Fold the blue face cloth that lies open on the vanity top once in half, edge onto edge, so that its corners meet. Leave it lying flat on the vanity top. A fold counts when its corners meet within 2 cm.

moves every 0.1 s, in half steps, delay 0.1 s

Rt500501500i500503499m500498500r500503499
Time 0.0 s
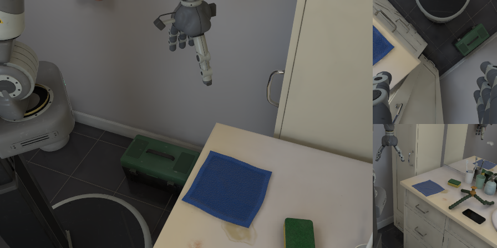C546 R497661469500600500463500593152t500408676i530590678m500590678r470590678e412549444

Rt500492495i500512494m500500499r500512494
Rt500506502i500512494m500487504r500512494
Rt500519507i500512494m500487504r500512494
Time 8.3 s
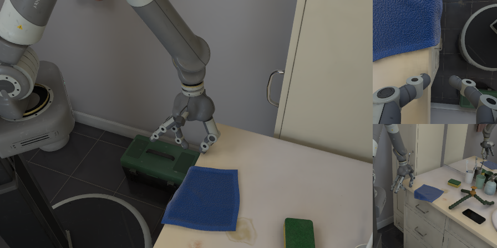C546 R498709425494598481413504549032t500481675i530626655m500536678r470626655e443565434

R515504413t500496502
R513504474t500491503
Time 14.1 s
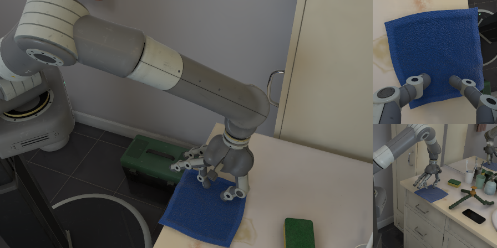C546 R507703389485598488419495559033t500480676i530626655m500536678r470626655e437578388

R419486511480494472500
R414496511480494472500
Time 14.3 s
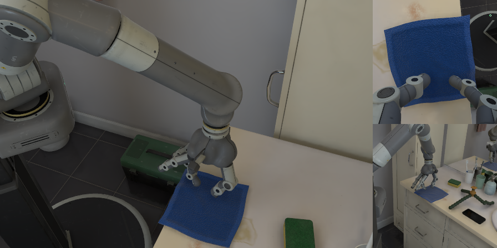C546 R499701390497598480418509556034t500480676i530626656m500536678r470626655e428568393

R422506512481494474500e440440556
R435514512483494475500
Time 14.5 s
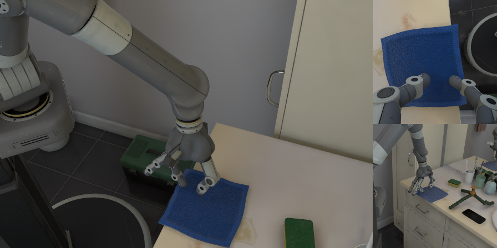C546 R490702391508596473418522553034t500480676i530626656m500536678r470626655e421561400

R451520509485496479500
R468522508488496482500
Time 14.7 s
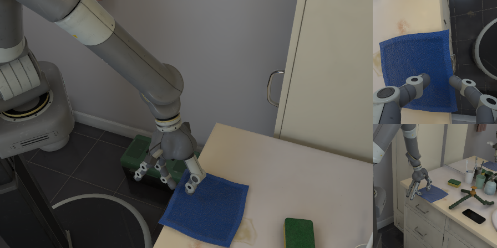C546 R485704392517593467419532550034t500480676i530626655m500536678r470626655e419557406

R478522505487496484500e515496529
R484524503487498484500e523504515
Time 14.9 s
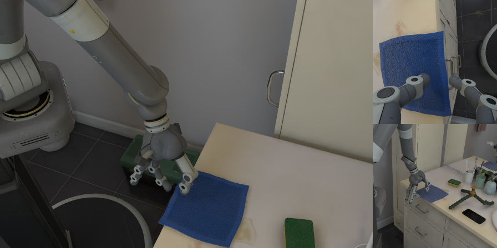C546 R482706392523590464421539547034t500480676i530626656m500536678r470626655e420557409

R493520503491498486500e524510501
R500512503497498493500e513508497
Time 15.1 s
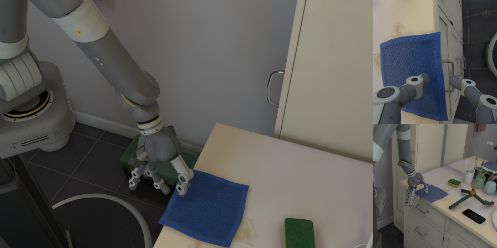C546 R481708393528587461423545545034t500480676i530626655m500536678r470626655e422558409

hold
hold
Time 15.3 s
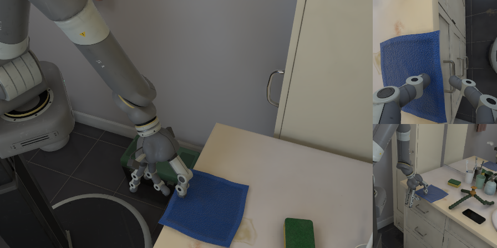C546 R481709393529587460423546544034t500480676i530626655m500536678r470626655e423558409

hold
hold
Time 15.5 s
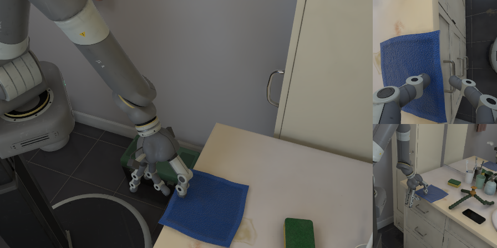C546 R481709393529587460423546544034t500480676i530626655m500536678r470626655e423558409

R500504500
R500508500
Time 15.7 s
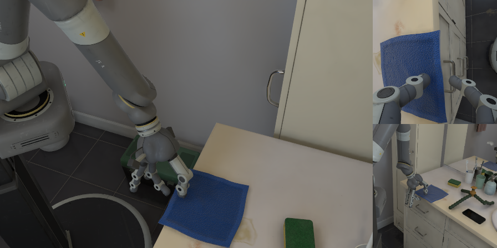C546 R482709393529587460423546544034t500480676i530626655m500536678r470626655e423559409

R499506498
R499504498
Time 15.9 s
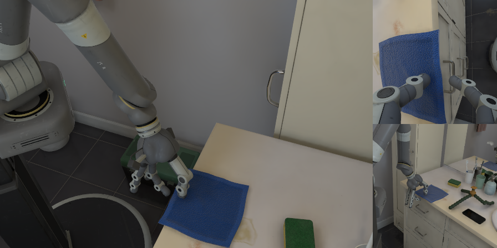C546 R482710393529587460423546544034t500480676i530626655m500536678r470626655e424559408

hold
R498502501
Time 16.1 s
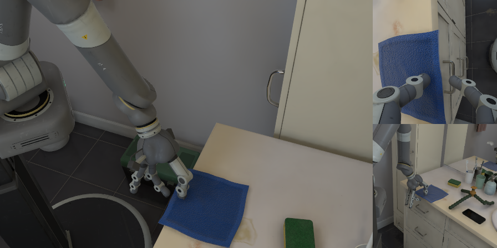C546 R481710393529587460423546544034t500480676i530626655m500536678r470626655e424559408

hold
hold
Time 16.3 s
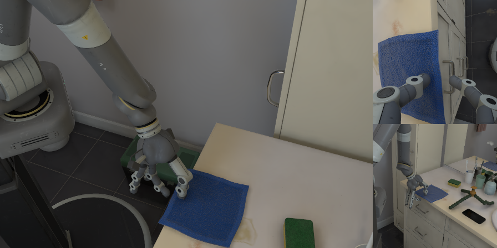C546 R481710393529587460423546544034t500480676i530626655m500536678r470626655e424559408

Rm500496500
Rm500495502
Rm500488497
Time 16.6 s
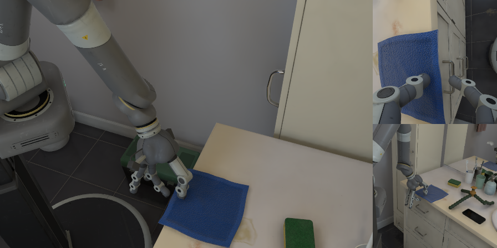C546 R481711393529587460423546544031t500480676i530626655m500534678r470626655e424559408

Rm500488497
Rm500488497
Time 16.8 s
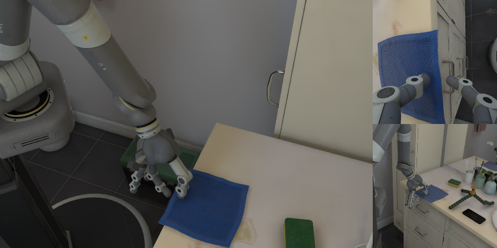C546 R481710393529587460423546544024t500480676i530626655m500526676r470626655e424559408

Rm500489496
Rm500489496
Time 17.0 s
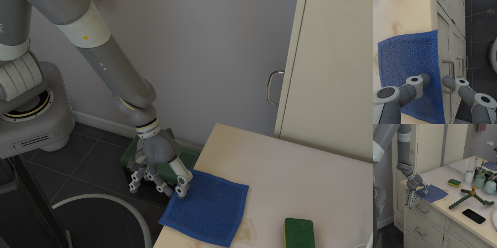C546 R481710393529587460423546544018t500480676i530626655m500520675r470626655e424559408

Rm500489496
Rm500489495
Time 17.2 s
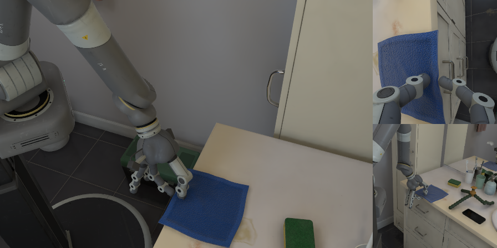C546 R481710393529587460423546544011t500479676i530626655m500514672r470626655e424559408

Rm500489495
Rm500490495
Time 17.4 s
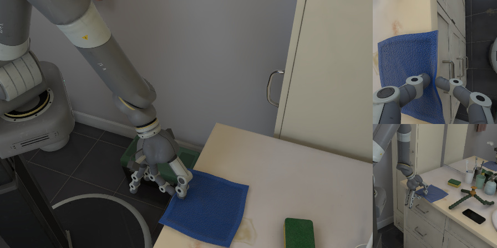C546 R481710393529587460423546544004t500479676i530626655m500507669r470626655e424559408

Rm500490494
Rm500490494
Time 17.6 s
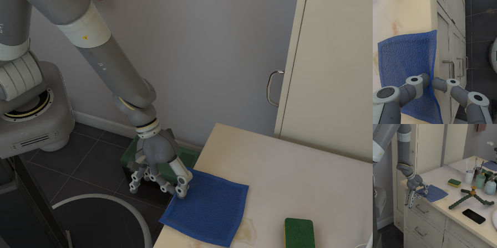C546 R481710393529587460423546544001t500479676i530626655m500503667r470626655e424559408

Rm500490494
Rm500490494
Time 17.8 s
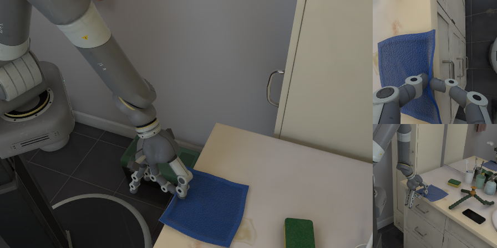C546 R481710393529587460423546544000t500477676i530626655m500500665r470626655e424559408

Rm500490494
R502498499m500491494
R506490495505502506500m500491493
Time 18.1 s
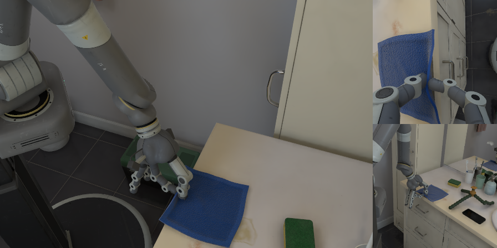C546 R481710393529587460423546544000t500476677i530626655m500498665r470626655e424559408

R514484491510504512500m500491493
R521482491510504515500e490496498
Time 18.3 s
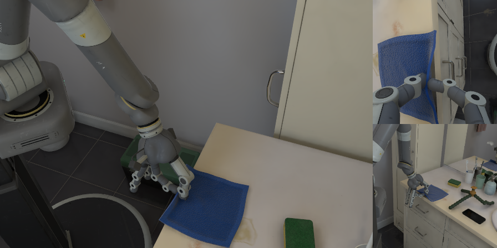C546 R483709392524590463422541547000t500476677i530626655m500497664r470626655e423558410

R527484489511504517500m500491494e495504478
R531488488514504517500e499514460
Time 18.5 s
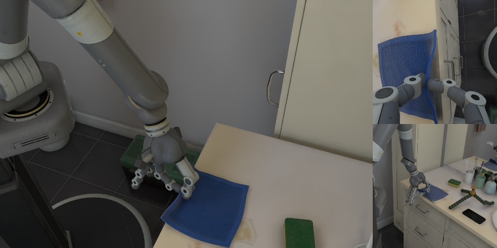C546 R485707391518592466420534550000t500475677i530626655m500497664r470626655e422558408

R541488484516504520500e506528441
R550488480516504523500e520540435
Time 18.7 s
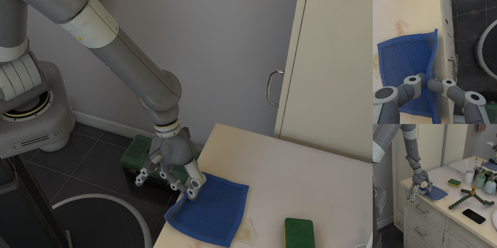C546 R489705389511595471419525553000t500475677i530626655m500497663r470626655e422561401

R560490475517504525500
R562494475517504525500e544564436
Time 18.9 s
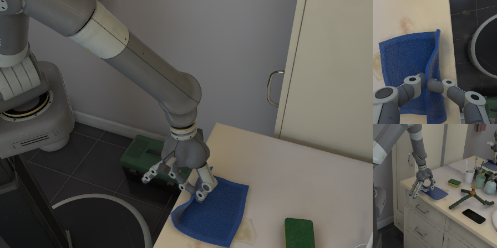C546 R496704386501597478418514556000t500475677i530626655m500496663r470626655e426567394

R565496476516504523500e548568445
R563498472514504520500
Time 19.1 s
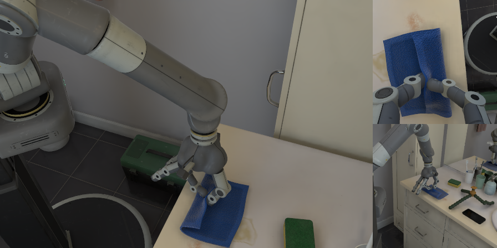C546 R503704384492598484418502557000t500475677i530626655m500496663r470626655e431574388

R556502478513504516500
R547502482510502512500
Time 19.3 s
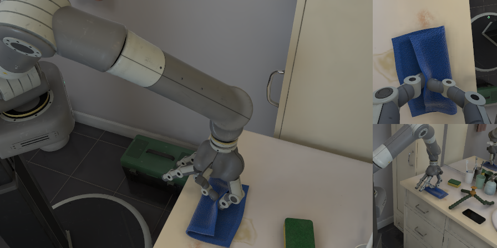C546 R509704382485598490419494559000t500475677i530626655m500496663r470626655e437581385

R534502485506502511500
R522502490503502507500
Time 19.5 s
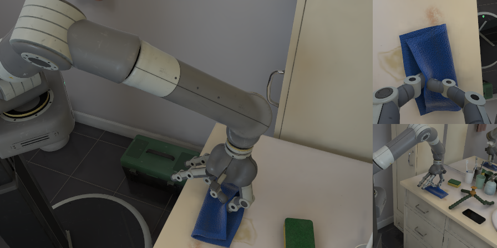C546 R513704380480598493420488559000t500475677i530626655m500496663r470626655e442586385

hold
R502500499
